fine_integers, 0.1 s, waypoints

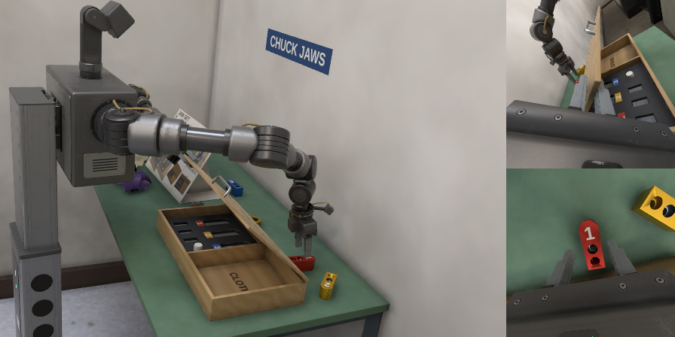R 620 -394 76, 17 -3 -98, -18 -98 0, 55. L 386 -23 254, 11 -98 -18, -67 7 -74, 14. Base. Camera -341 -1518 880, 51 78 -35, 85 -51 12
62028,-39422,7579,31013,-2749,2739,5516,38626,-2333,25357,8728,-19743,17063,1363,0,0,0

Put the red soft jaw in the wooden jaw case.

61912,-39497,5267,31017,-2680,2749,5516,38739,-2287,25395,8771,-19623,17069,1306,-6,0,-4
